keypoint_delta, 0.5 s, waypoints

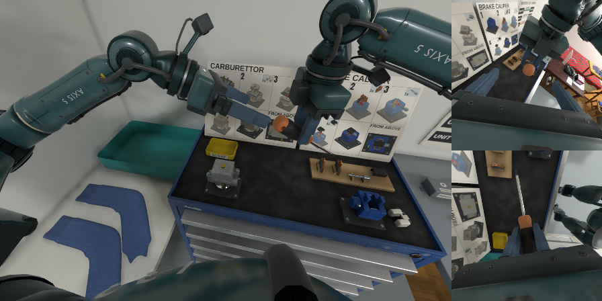R 160 258 319, -4 100 1, 10 1 -99, 27. L 48 194 317, 88 47 7, 17 -19 -97, 110. Base. Head 15 44. Camera 474, 0 70 72, 100 0 0

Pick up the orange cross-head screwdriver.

R500500500503500473497499526 L531502488478544498501494506 B500500500
